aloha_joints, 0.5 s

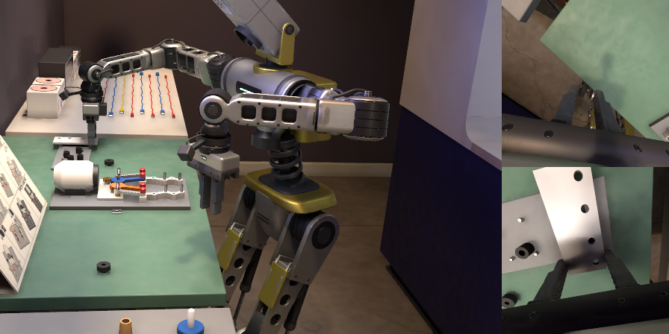R joints 71 91 -78 99 -91 82 -148, 348 -499 930, 0 0 -100, -40 -92 0, 57. L joints 122 67 -116 110 -78 89 48, 400 320 1032, 0 0 -100, 14 -99 0, 26. Torso joints 425. Base. Camera 1033 1367 1547, -54 -78 -33, -83 55 7
[2.124, 1.173, -2.029, 1.917, -1.355, 1.557, 0.832, 0.24, 1.231, 1.595, -1.368, 1.735, -1.584, 1.435, -2.586, 0.52, 0.425, 0.000, 0.000, 0.000]

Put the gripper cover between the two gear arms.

[2.124, 1.173, -2.029, 1.917, -1.355, 1.557, 0.832, 0.24, 1.254, 1.601, -1.333, 1.742, -1.574, 1.493, -2.569, 0.42, 0.425, 0.000, 0.000, 0.000]
